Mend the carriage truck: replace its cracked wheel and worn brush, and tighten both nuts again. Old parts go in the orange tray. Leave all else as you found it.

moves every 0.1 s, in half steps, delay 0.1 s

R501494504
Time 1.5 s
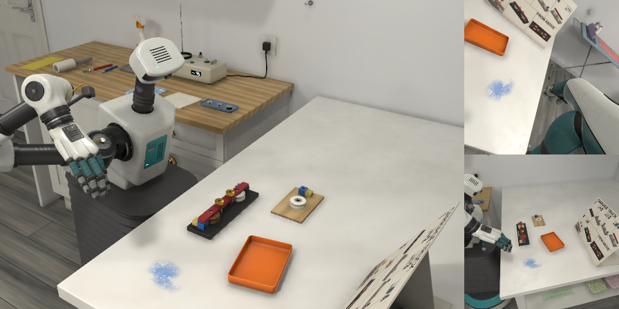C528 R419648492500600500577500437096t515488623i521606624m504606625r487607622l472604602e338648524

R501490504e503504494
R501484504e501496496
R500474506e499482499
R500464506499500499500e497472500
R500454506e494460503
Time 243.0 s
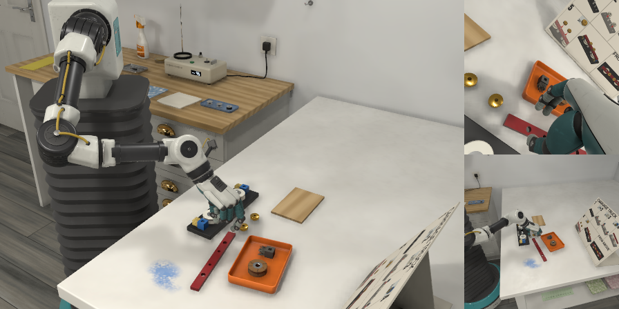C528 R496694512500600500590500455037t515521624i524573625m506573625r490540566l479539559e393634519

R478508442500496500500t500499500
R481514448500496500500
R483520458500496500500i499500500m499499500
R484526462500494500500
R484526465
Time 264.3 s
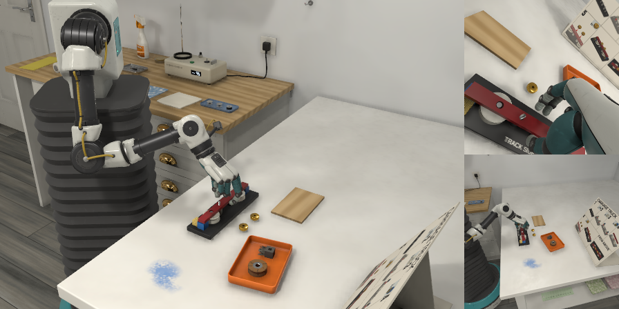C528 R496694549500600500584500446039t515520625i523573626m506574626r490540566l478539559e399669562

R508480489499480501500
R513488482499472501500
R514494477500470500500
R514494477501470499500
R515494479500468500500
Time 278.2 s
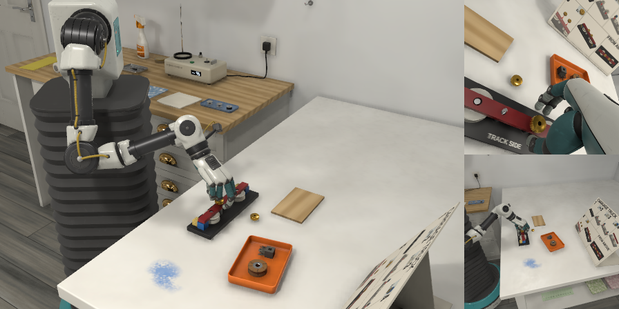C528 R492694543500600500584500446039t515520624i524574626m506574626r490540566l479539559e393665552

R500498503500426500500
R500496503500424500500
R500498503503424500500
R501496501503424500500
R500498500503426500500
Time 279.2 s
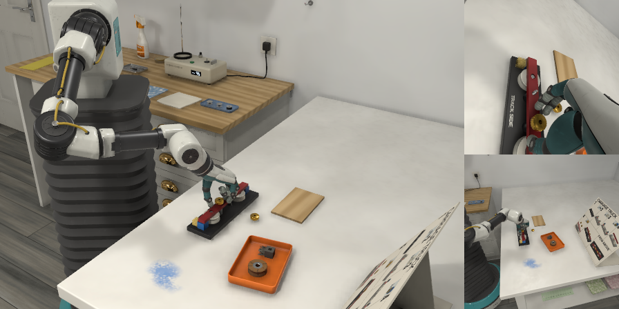C528 R491695543499600499577501564039t515520624i524574626m506574626r490540566l479539559e396631517

R501494501503424500500
R501496504501424499500
R500496503500424500500
R500496503500424500500
R500496503500424500500
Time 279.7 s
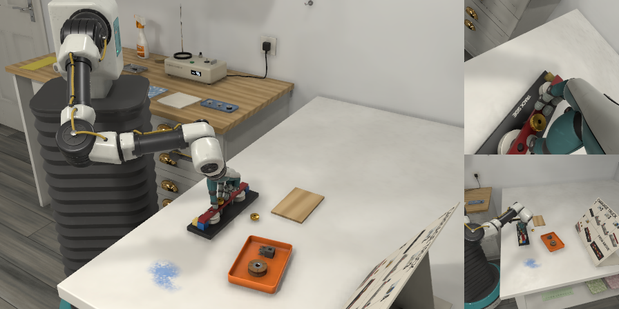C528 R492694543500600500525500597039t515520624i524574626m506574626r490540566l479539559e410641525

R500498503500424500500
R500498503499438501500
R499498501499466501500
hold
R497496500
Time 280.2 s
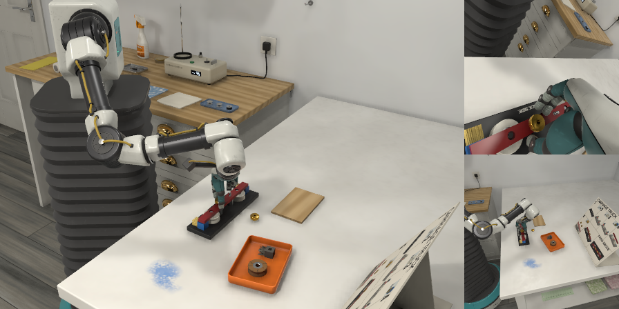C528 R492694543500600501484499599039t515520624i524574626m506574626r490540566l479539559e421647534

hold
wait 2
R499498501
R496498501
hold
hold
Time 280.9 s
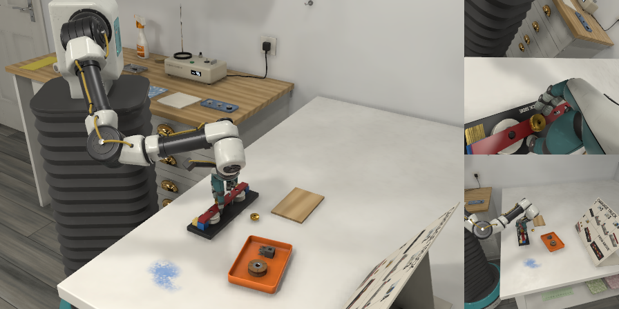C528 R492694543500600500485500599039t515520624i524574626m506574626r490540566l479539559e421647534

hold
Rt500505500i500494500m500494500
hold
Rt500505500i500494500m500494500
Rt500504500i500494500m500494500
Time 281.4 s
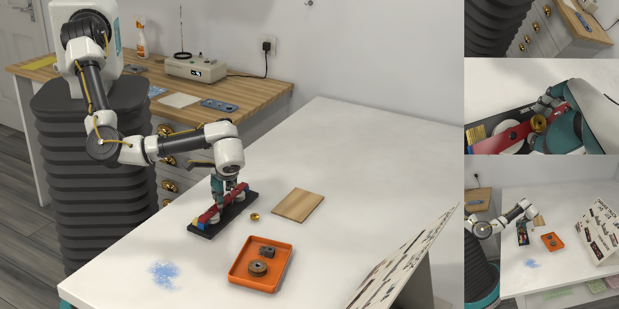C528 R491694543500600500485500599028t515525624i524568626m506568626r490540566l479539559e421647534

Rt500504500i500494500m500494500
Rt500504500i499494500m500494500
Rt500505500i499494500m500498499
Rt500504499i499497499m500497498
Rt501512497i499494498m500493497r500500498l500501498
Rt501515495i499492497m500492497r500500497l501500497
R499496501499502501500r500500497l501501497
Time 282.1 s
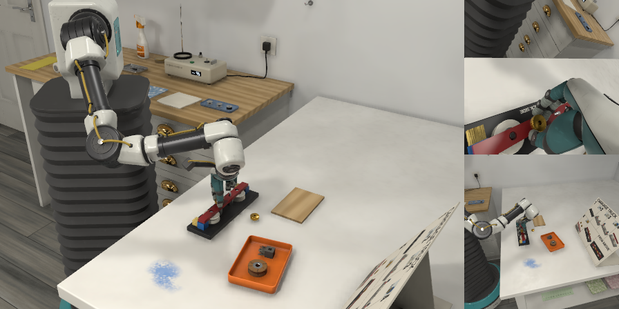C528 R491694543500600500485500599019t515529624i524562626m506563625r490540565l479539558e421647534

R499496501499512501500t501515496i499491497m500491497r500500497l501501498
R499496501500526500500r500500497l500500498
R499498501500534500500r500500497l500500498
R499498501500536500500t502517495i498491497m499490496r500500497l500500498
R500498500500534500500t503519494i497490497m499489496r500501497l500501498
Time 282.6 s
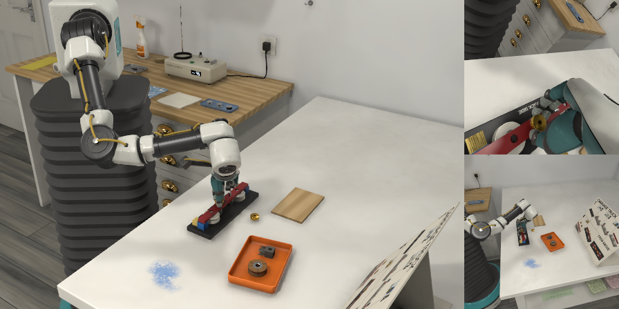C528 R491694543499600500501500600018t514529624i525561626m507563626r490540560l479540554e416645530

R500498500500534500500t503521493i497489496m499488495l500501498
R501498501499538499500r500501498
R500498500499542499500i498488496r500501498l500501499
R500498500499542499500l500501499
R500498500500542500500
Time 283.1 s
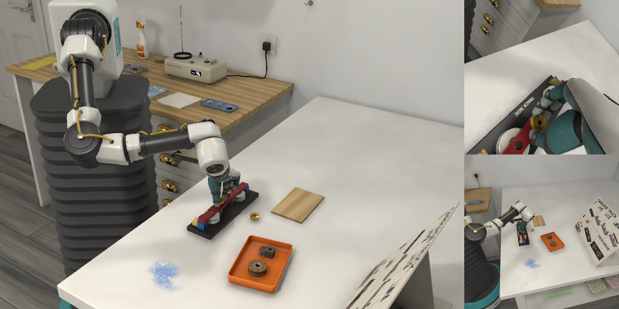C528 R491694543500600500532500595017t515530624i524561626m506562626r490542557l478541551e407639523

R500500500500542500500r499501499
R500500500500542500500
R500498500499542499500
R500498500499542499500
R500500500500542500500
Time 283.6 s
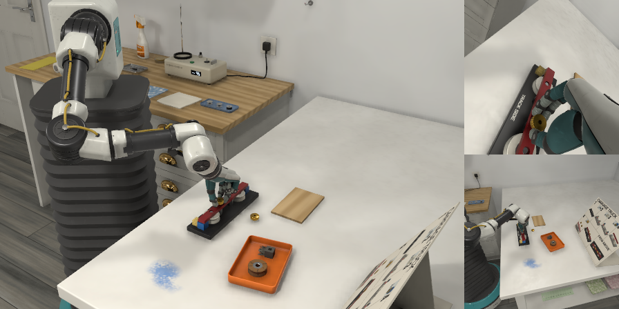C528 R492694543500600500562500578017t515530624i524561626m506562626r490542556l478542551e399632518

R500500500500542500500
R500500500500542500500
R499498501497542500500
R499498501499542501500
R500500500500542500500
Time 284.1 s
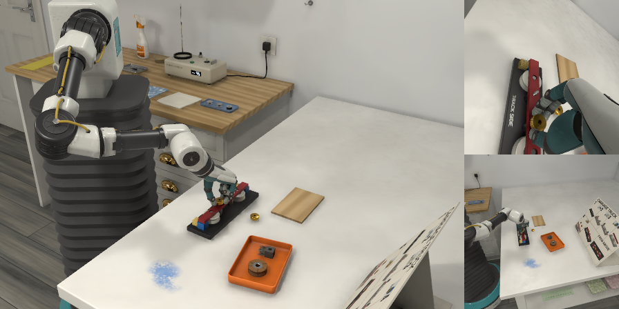C528 R492694543500600500585500552017t515530624i524562626m506562626r490542556l478542551e394631517

R500498500500542500500
R499498501499542499500
R499498501499542499500
R500498500500542500500
R500498500499542501500
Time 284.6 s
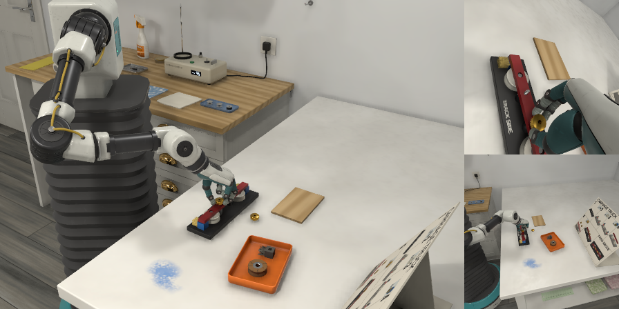C528 R492694543501600501598499520017t515530624i524562626m506562626r490542556l478542551e389638522

R499498501499542501500
R500498503499542501500
R500498503500542500500
R499498501500542500500
R499498501499542501500
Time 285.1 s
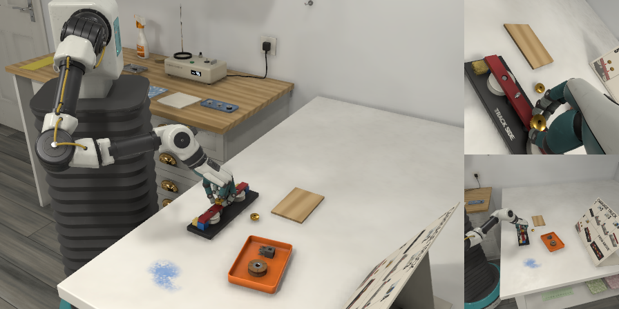C528 R492694543500600501599500485017t515530624i524562626m506562626r490542556l478542551e388652534

R499498501499542501500
R500498503499542501500
R499498501500542500500t502514496i498491497m500492497r500501500
R500498503500542500500
R499500501499540501500
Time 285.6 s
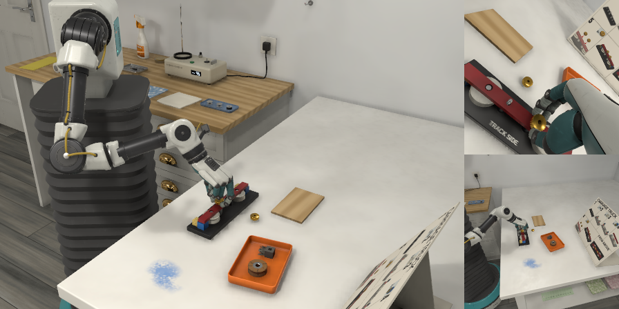C528 R492694543500600501588500452017t516530624i524562626m506562626r490543556l478542551e391664550

R500500503499540501500t501515496i498490497
R500500503499542501500
R500500503500542500500t501517495m499491497
R499500501500542500500t502519494i497489496m499490496
R499498501499540501500t502522493i497488496m499489496
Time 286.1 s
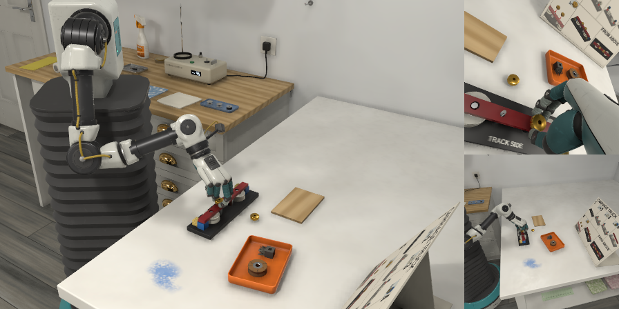C528 R492694543501600500566500425017t515529624i525561626m506562626r490543556l478542551e399670564

R499500501499542501500
R499500501499542501500m500490496
R499498501500542500500
R499500501500540500500
R499500501500540500500
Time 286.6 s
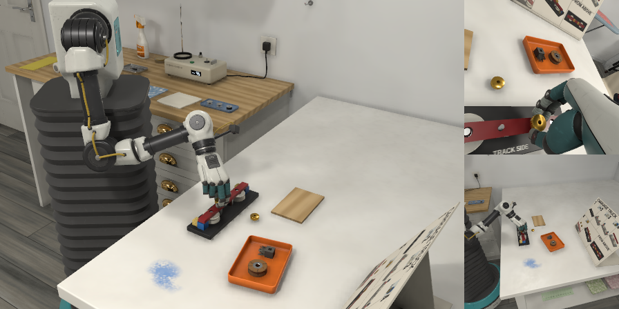C528 R492694543500600500536500407017t516529624i524561626m506561626r490543556l478542551e407672573

R499498501500540500500
R499498501501542501500
R499498501501540501500
R500498503499526501500
hold
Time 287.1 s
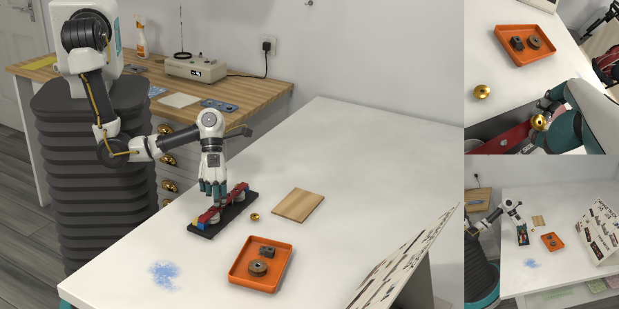C528 R492694543500600501503501400017t516529624i524561626m506561626r490543556l478542551e415671577

R499498501500502500500
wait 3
Rt501511497i499494498m500495498
Rt501500500i500500501m500499500
Rt500498500i500502500m500502500
Rt500496500i500504500m500504500
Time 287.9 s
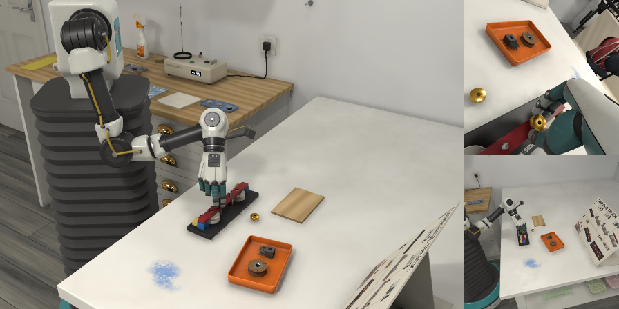C528 R491694543500600500501500400020t516527625i524562626m506562626r490543556l478542551e415671577

Rt500491500i500512499m500512500r500499502l500499501
Rt500490499i500512499m500512499r500500504l501497503
Rt500496499i500507499m500507499r500499504l500499504
Rt499500500l500499503
Ri500499500r500497504
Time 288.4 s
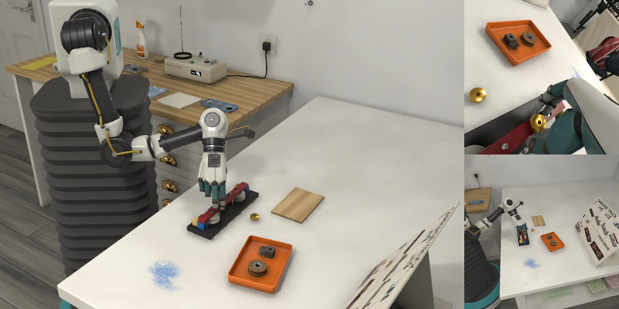C528 R491695543500600500501500400041t515519624i524574625m506574625r490542560l478540554e415671577

Rr500498504l500500503
R500496503500486500500t500501500r500499505
R500494503500460500500r500500502l501501503
R500494503500440500500r500500501l501500502
R499494501499430499500
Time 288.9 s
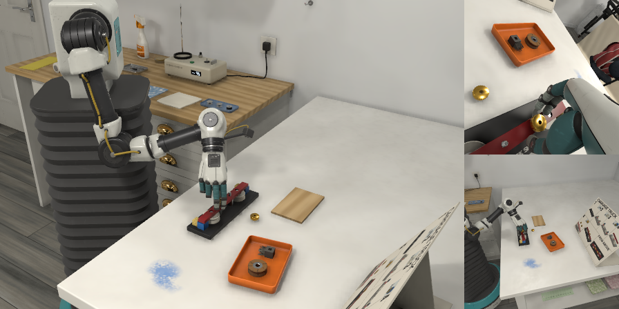C528 R492694543500600501517501401039t515520624i524574625m506574625r490540565l478540558e410672575

R499496501499430499500
R499498501500428500500l500499501
R500498503500428500500
R500498503501428499500
R500498503501430499500
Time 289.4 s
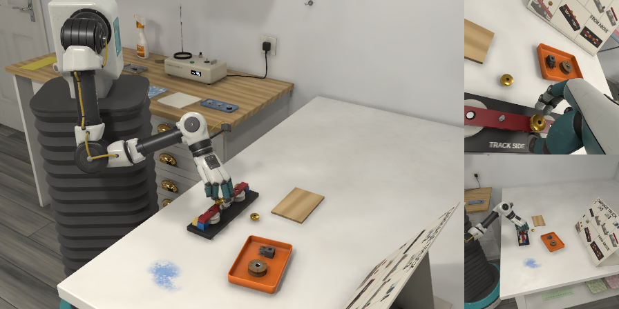C528 R492694543499600500569500428039t515520624i524574625m506574625r490540566l478539560e396668559

R499496501501430499500
R500496500500430500500
R500496500500430500500
R501498501501430499500
R500498503503428500500
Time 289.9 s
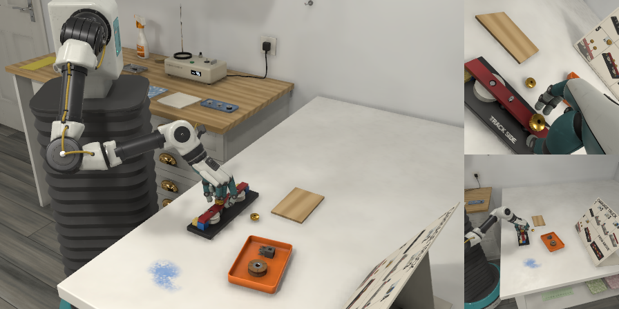C528 R491694543500600499598500479039t515520624i524574625m506574625r490540566l478539560e388652534

R501498501503444500500
R501496501500470500500
hold
hold
hold
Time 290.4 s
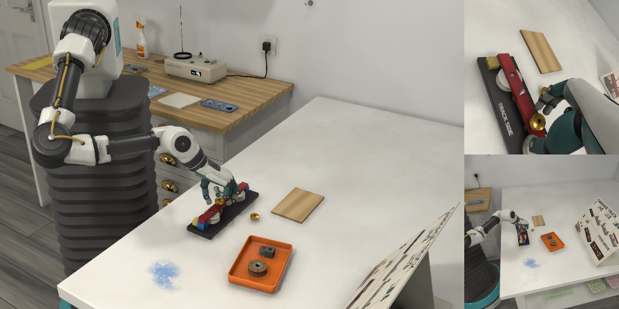C528 R491694543500600500600500510039t515520624i524574625m506574625r490540566l478539560e389641524

R501498501
hold
R503500500
R504500501
hold
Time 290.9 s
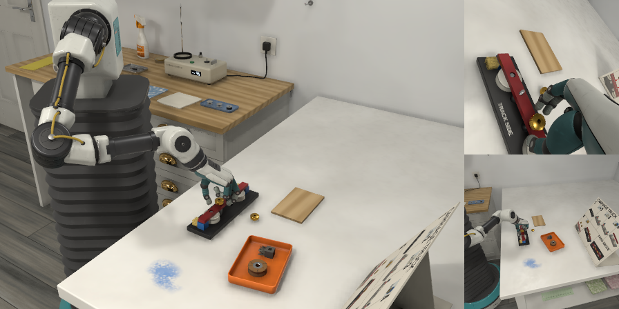C528 R492694543500600500600500510039t515520624i524574625m506574625r490540566l478539560e389642524

hold
hold
R501496501500474500500
R500496503500448500500
R500496500500432500500
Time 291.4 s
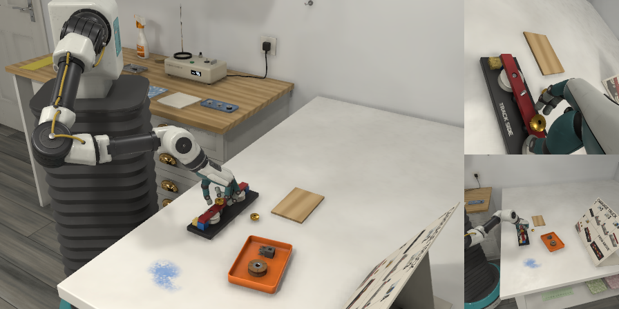C528 R492694543500600500597500525039t515520624i524574625m506574625r490540566l478539560e390637521

R501498501500430500500
R501498501500430500500
R500498503500430500500
R500498503501430501500
R500496503501430501500
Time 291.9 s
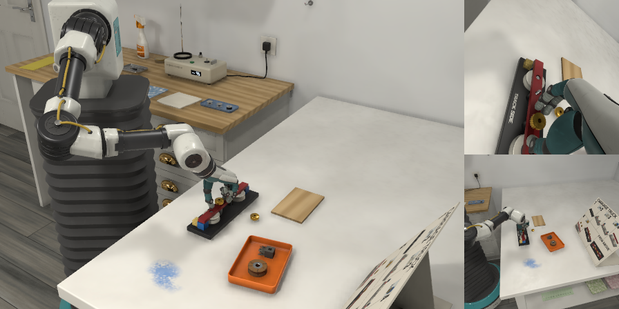C528 R492695543500600499568501574039t515520624i524574625m506574625r490540566l478539560e399632518

R501496504503430500500
R501496504500430500500
R500498503500430500500
R500496503500430500500
R499498501500430500500
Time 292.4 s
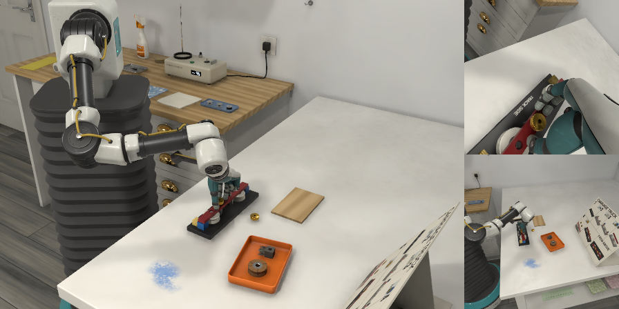C528 R492695543500600500516500599039t515520624i524574625m506574625r490540566l478539560e412643527

R500498503499434501500
R499498501499456501500
hold
hold
hold
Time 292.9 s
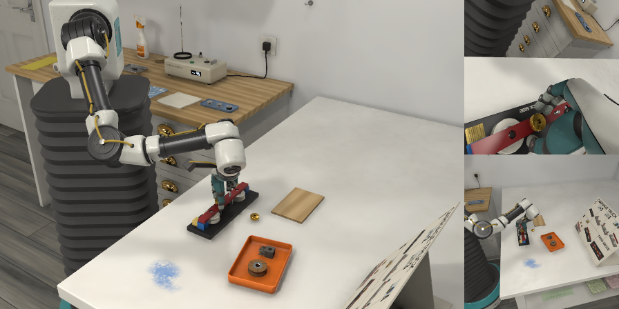C528 R492695543500600501485499599039t515520624i524574625m506574625r490540566l478539560e422647534

hold
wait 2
R497496503
R497496503
hold
hold
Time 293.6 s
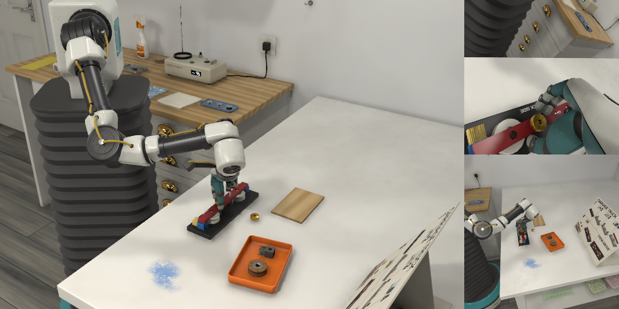C528 R492694543500600500485500599039t515520624i524574625m506574625r490540566l478539560e421647534

Rt500505500i500496500m500495500
hold
Ri500496500m500495500
Rt500504500i500496500m500495500
Rt500504500i500496500m500495500
Rt500504500i500496500m500495500
